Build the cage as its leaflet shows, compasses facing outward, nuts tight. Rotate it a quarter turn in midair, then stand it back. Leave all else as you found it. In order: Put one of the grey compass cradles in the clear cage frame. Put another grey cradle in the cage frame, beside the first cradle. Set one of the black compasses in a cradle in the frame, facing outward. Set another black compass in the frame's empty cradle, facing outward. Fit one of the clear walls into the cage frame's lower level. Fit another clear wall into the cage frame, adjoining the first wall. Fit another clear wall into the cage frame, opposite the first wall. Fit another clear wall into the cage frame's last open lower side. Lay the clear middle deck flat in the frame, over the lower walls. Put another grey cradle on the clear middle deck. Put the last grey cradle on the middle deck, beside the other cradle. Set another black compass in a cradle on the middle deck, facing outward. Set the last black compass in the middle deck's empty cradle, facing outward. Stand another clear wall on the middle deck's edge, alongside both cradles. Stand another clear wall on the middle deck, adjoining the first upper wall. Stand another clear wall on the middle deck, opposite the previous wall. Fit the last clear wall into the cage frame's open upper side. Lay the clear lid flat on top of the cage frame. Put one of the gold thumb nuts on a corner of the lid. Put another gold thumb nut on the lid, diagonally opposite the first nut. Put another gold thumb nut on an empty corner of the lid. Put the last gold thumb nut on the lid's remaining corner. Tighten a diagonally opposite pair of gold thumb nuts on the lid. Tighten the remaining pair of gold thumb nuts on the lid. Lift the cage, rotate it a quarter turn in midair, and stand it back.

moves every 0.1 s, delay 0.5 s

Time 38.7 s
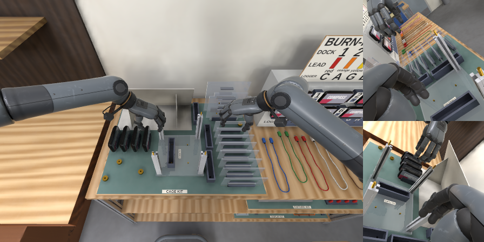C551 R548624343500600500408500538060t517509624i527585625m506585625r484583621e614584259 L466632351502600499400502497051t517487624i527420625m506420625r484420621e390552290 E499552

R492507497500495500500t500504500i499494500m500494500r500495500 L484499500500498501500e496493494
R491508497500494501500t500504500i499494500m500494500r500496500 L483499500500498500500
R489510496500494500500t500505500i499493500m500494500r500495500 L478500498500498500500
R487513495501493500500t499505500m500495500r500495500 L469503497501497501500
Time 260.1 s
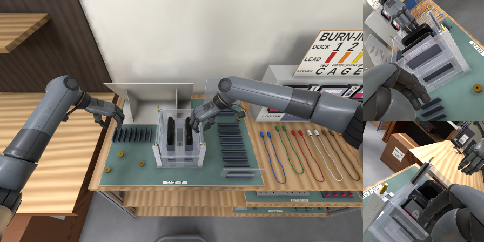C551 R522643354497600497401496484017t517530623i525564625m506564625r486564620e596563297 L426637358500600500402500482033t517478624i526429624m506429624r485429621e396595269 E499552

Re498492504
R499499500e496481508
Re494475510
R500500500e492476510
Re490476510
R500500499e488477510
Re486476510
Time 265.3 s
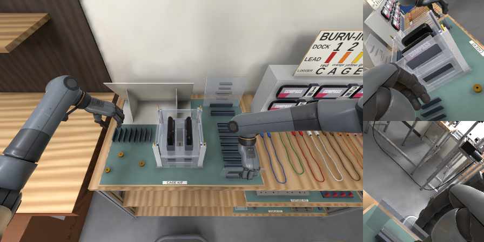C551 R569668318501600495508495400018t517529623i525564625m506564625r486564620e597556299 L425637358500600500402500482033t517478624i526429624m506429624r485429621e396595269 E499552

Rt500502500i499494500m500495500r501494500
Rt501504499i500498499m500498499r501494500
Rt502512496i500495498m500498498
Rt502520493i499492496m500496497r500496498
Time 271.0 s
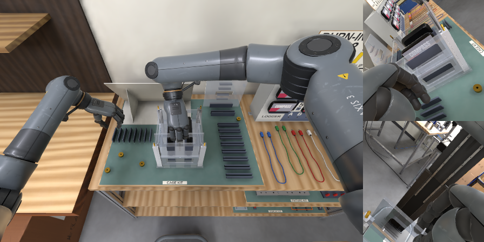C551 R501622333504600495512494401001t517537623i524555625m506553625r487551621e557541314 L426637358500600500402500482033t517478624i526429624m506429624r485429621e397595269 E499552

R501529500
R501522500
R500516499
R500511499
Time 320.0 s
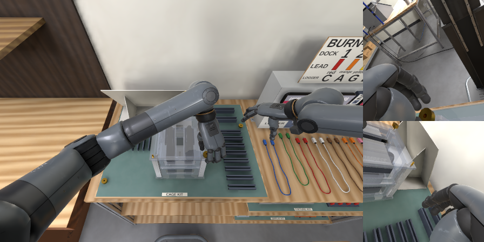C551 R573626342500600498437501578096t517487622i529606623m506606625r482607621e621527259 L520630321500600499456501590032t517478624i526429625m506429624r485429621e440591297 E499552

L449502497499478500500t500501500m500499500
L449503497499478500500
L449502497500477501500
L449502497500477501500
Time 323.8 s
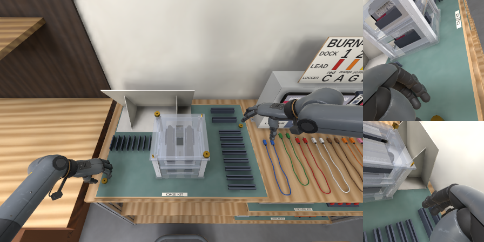C551 R573626342500600498437501578096t517487622i529606623m506606625r482607621e621527259 L412674315499600500413499450037t517480624i526426625m506427625r485426621e392599221 E499552

hold
L500500499500500500500
Lt500496500i500505500m500503500r500503500
Lt500494500i499507500m500505500r500505500
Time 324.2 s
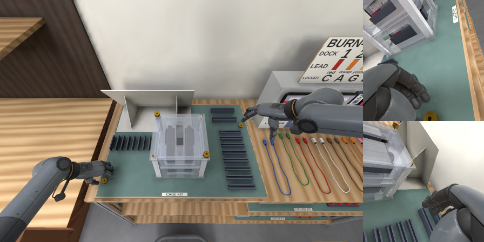C551 R573626342500600498437501578096t517487622i529606623m506606625r482607621e621527259 L412680315499600500413499451037t517480624i526426625m506427625r485426621e394601223 E499552

Lt500494500i499507500m500505500
Lt500495500i499507500m500505500r500505500
Lt500495500i499507500m500505500r500505500
Lt500495500i499507500m500505500r500505500
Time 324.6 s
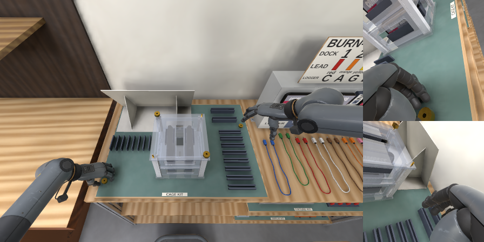C551 R573626342500600498437501578096t517487622i529606623m506606625r482607621e621527259 L412683315499600500413500451037t517480624i526426625m506427625r485426621e394602224 E499552

Lt500500499i500503499m500505500r500505500
Lt500500499m500505500r500505500
Lt501493498i500506498m500500499r501508500
Lt501487498i499507499m500500499r501507500
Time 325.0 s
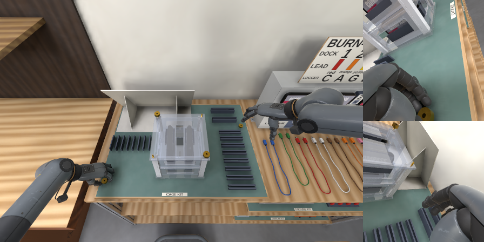C551 R573626342500600498437501578096t517487622i529606623m506606625r482607621e621527259 L412683315499600500413499451024t517474624i525434625m506432625r485431621e395602224 E499552

Lt501486497i499507498
Lt501489498i499508498m500503499
hold
hold
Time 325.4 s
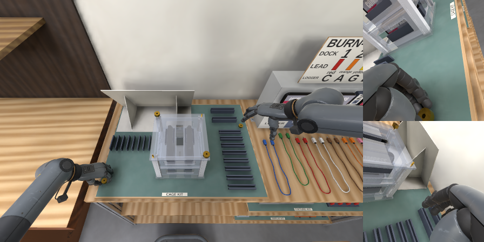C551 R573626342500600498437501578096t517487622i529606623m506606625r482607621e621527259 L412683315499600500413499451019t517474624i525439625m506438625r486438621e394602224 E499552

Lt502489497
Li499509497
hold
Lt502488497
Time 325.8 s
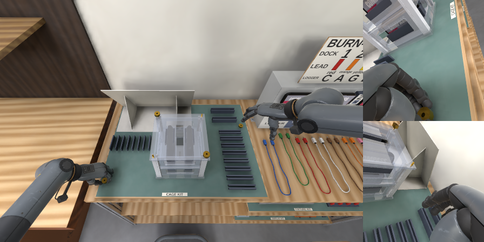C551 R573626342500600498437501578096t517487622i529606623m506606625r482607621e621527259 L412683315499600500413499451017t516471624i525439625m506436625r487445621e395602224 E499552

hold
hold
Lm500504499
hold
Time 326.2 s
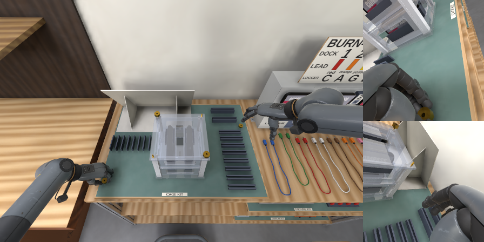C551 R573626342500600498437501578096t517487622i529606623m506606625r482607621e621527259 L412683315499600500413499451016t516471624i525439626m506436625r487445621e394602224 E499552

Lt502487496m500504498
hold
Li499510497
Lt501486497
L500496500
L501486500
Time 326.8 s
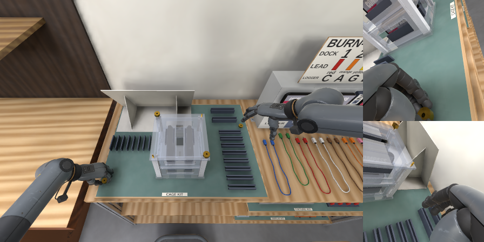C551 R573626342500600498437501578096t517487622i529606623m506606625r482607621e621527259 L412683315499600500413499451016t517471624i525439625m506437625r487445621e395602224 E499552

L505475501500502500500
L516467502500507500500
L527462503500513500500
L535462503499516500500
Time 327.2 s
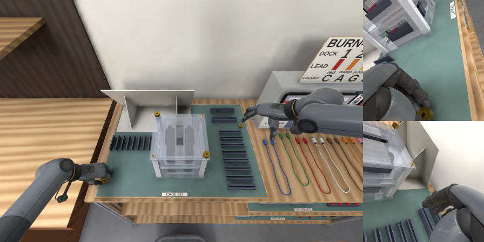C551 R573626342500600498437501578096t517487622i529606623m506606625r482607621e621527259 L412683315499600500413499451016t517471623i525439626m506437624r487445621e395602224 E499552

L538463504499517499500
L540463505500518499500
L540463505500519500500t503486496
L540463504500518500500
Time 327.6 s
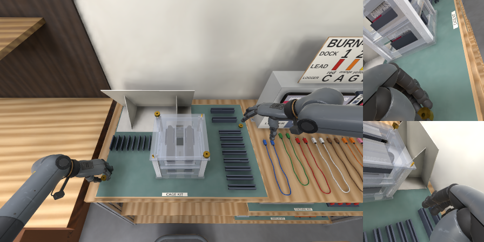C551 R573626342500600498437501578096t517487622i529606623m506606625r482607621e621527259 L415674315499600501411500455016t516470624i525439626m506436624r487445621e392599223 E499552

L540463504500518499500e502503532
L540464504499518499500e505504536
L541463505499519500500e507502540
L539464505500518500500
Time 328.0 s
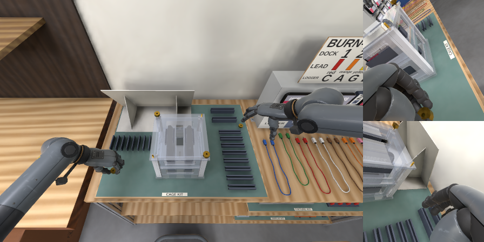C551 R573626342500600498437501577096t517487622i529606623m506606625r482607621e621527259 L432657317499600501402500479016t516470624i525439626m506436624r487445621e389597230 E499552

L539465505500518499500
L539470504500518499500
L534480503500515500500
L520498502500509500500
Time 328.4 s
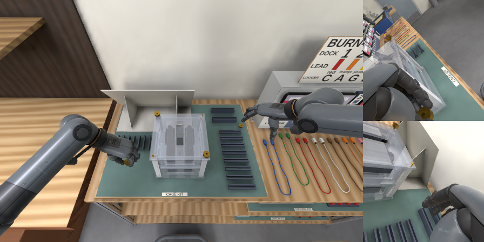C551 R573626342500600498437501578096t517487622i529606623m506606625r482607621e621527259 L449641319500600500400500507016t517470624i525439626m506436624r487445621e389597244 E499552

L507511501
L501510499
L499504499500500499500
L499500500
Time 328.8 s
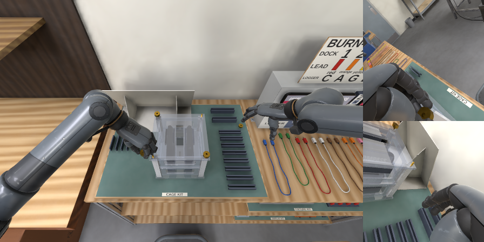C551 R573626342500600498437501578096t517487622i529606623m506606625r482607621e621527259 L467627320500600501406500534016t517470624i525439626m506436624r487445621e395597262 E499552

hold
hold
hold
hold
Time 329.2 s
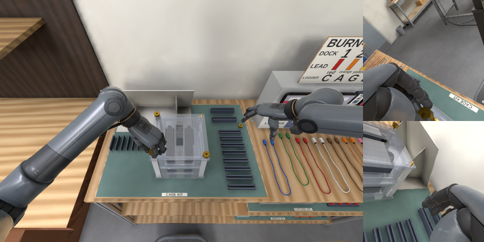C551 R573626342500600498437501577096t517487622i529606623m506606625r482607621e621527259 L472628321500600500409500542016t517470624i525439626m506436624r487445621e398598267 E499552

hold
hold
hold
L501504499
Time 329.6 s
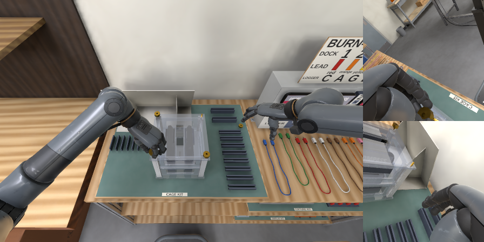C551 R573626342500600498437501578096t517487622i529606623m506606625r482607621e621527259 L472628321500600500409500542016t517470624i525439626m506436624r487445621e398598267 E499552

L501507499
L500508499
L500506500500501500500
L500504500
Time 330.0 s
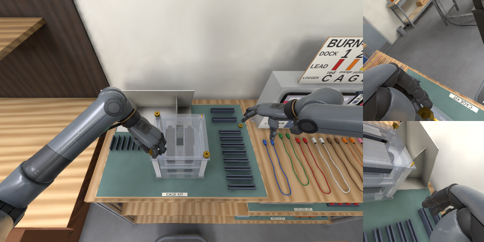C551 R573626342500600498437501578096t517487622i529606623m506606625r482607621e621527259 L472628321500600500409500542016t517470624i525439626m506436624r487445621e398598267 E499552

hold
hold
hold
hold
